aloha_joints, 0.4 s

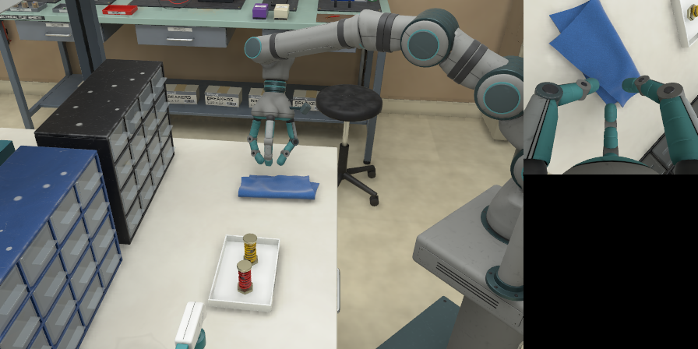R joints -22 39 15 56 27 83 -59, 582 293 70, -34 35 -87, 32 92 25, 42, tips 0 -31 179, 27 15 179, -27 15 179. Camera -307 1006 818, 65 -50 -57, -61 -79 -1
[-0.376, 0.678, 0.261, 0.975, 0.472, 1.451, -1.027, 0.23, 0.000, -0.031, 0.179, 0.027, 0.015, 0.179, -0.027, 0.015, 0.179]

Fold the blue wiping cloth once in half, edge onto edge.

[-0.502, 0.398, 0.342, 1.244, 0.236, 1.235, -0.881, 0.33, 0.000, -0.040, 0.179, 0.035, 0.021, 0.179, -0.035, 0.020, 0.179]
